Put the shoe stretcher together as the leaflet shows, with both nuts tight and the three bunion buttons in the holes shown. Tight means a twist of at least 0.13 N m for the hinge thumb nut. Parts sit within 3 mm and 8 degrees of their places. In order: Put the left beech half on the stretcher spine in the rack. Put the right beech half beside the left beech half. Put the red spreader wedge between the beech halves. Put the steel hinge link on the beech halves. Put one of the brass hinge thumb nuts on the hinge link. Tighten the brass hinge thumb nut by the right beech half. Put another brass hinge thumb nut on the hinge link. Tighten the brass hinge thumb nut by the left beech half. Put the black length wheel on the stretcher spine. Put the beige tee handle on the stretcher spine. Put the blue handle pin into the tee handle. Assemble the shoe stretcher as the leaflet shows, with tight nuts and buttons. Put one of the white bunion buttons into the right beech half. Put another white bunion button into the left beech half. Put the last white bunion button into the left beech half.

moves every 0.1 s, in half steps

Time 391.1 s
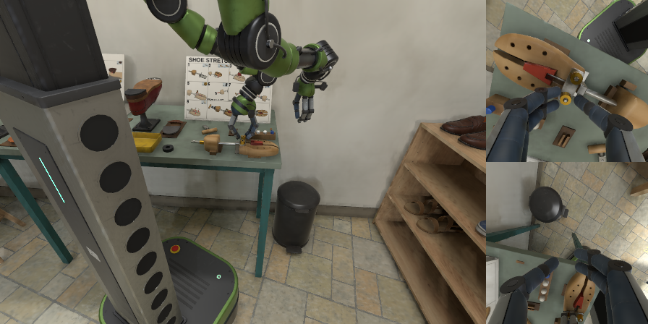C534 R556589459501600501529500404023t500479646i512519646m488519646e502516380 L501603445500600500406500466020t500519645i512483646m488482647e448499433

L497498499500432500500
L500498500500432500500
L497498499499432498500
L497500499499432498500
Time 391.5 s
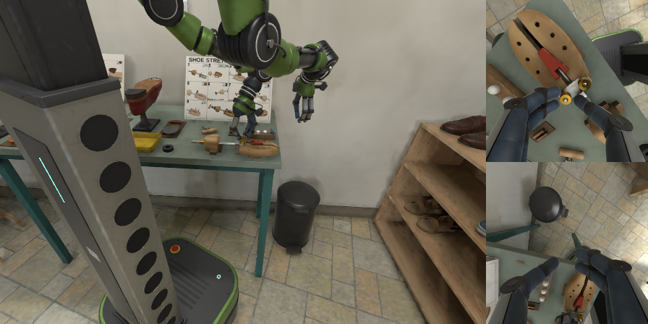C534 R556589459501600501529500404023t500479646i512519646m488519646e502516380 L501603445499600501428500430020t500519645i512483646m488482647e444501436

L496500500499440498500
L497498499497462499500
hold
hold
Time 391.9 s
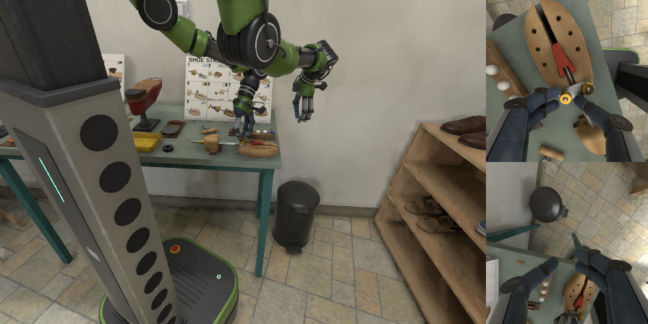C534 R556589459501600501529500404023t500479646i512519646m488519646e502516380 L501603445500600499445499416020t500519645i512483646m488482647e440504436

L497500499500500500500
hold
hold
Lt500495500i500504500m500505500
